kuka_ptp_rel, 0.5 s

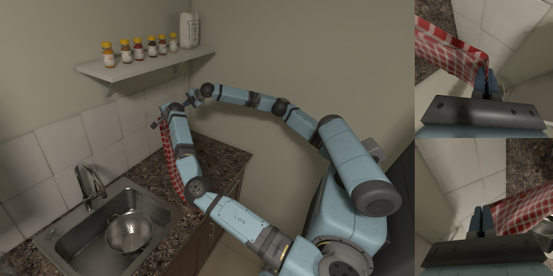R joints 100 29 -88 63 65 -59 -50, 890 -271 1400, 76 0 -64, -64 0 -76, 3. L joints 89 -6 -62 40 53 -49 -58, 893 -94 1399, 75 -43 -51, 56 0 83, 3. Torso joints 460. Camera 200 655 1921, 42 -72 -54, -84 -53 6

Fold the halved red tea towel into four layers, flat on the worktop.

R: PTP_REL {A1 -2.49, A2 0.61, A3 -0.29, A4 1.18, A5 -2.15, A6 1.87, A7 1.76}
R: GRIP(0.4)
L: PTP_REL {A1 -2.71, A2 0.49, A3 -0.68, A4 1.26, A5 -1.86, A6 1.77, A7 1.14}
L: GRIP(0.0)
